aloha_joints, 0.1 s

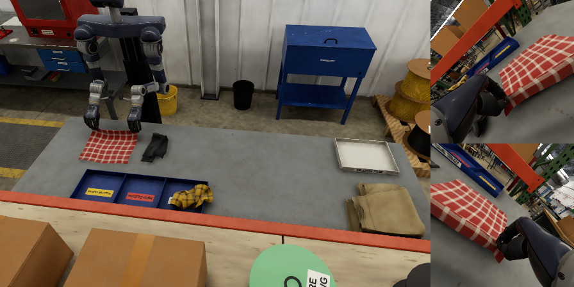R joints 28 2 -52 113 -19 -68 25, 469 -97 54, 22 0 -98, 98 -1 22, 0, tips 16 46 122, 22 54 126, 4 53 124, -13 48 122, -27 50 109. L joints 1 -1 -13 115 -10 -66 12, 471 141 56, 21 0 -98, -98 1 -21, 0, tips 21 -45 122, 20 -57 126, 5 -52 123, -13 -49 122, -27 -51 109. Torso joints 592. Base. Camera 1684 790 1183, -71 -9 -70, -11 99 -2
[0.010, -0.017, -0.232, 2.012, -0.182, -1.149, 0.211, 0.00, 0.021, -0.045, 0.122, 0.020, -0.057, 0.126, 0.005, -0.052, 0.123, -0.013, -0.049, 0.122, -0.027, -0.051, 0.109, 0.490, 0.032, -0.915, 1.968, -0.334, -1.194, 0.437, 0.00, 0.016, 0.046, 0.122, 0.022, 0.054, 0.126, 0.004, 0.053, 0.124, -0.013, 0.048, 0.122, -0.027, 0.050, 0.109, 0.592, 0.000, 0.000, 0.000]

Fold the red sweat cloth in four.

[0.008, -0.085, -0.232, 2.026, -0.192, -1.126, 0.215, 0.00, 0.021, -0.078, 0.101, 0.020, -0.032, 0.114, 0.005, -0.044, 0.119, -0.013, -0.049, 0.122, -0.028, -0.052, 0.109, 0.504, -0.070, -0.896, 1.982, -0.366, -1.155, 0.386, 0.00, 0.021, 0.078, 0.101, 0.019, 0.031, 0.114, 0.005, 0.043, 0.119, -0.013, 0.048, 0.122, -0.027, 0.050, 0.109, 0.592, 0.000, 0.000, 0.000]
